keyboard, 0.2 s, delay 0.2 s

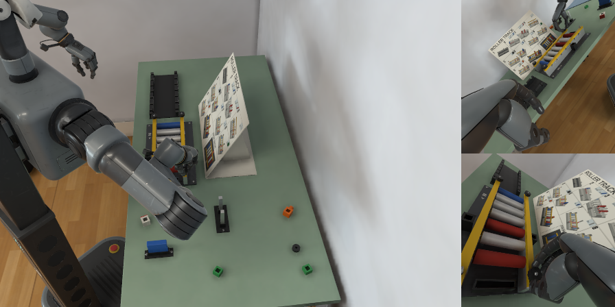R -153 1080 951, -1 100 -1, 38 1 92, 16, tips 14 30 123, 25 64 124, 6 61 123, -13 40 62. L -573 978 1377, 1 100 0, -98 1 21, 14, tips 17 -25 124, 25 -67 125, 6 -44 75, -13 -41 66. Base. Camera 1932, 1 72 69, 100 -1 0

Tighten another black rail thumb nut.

R> d1 w1 e25 x15 thumb 0 -5 3 index 0 2 1 middle 0 3 2
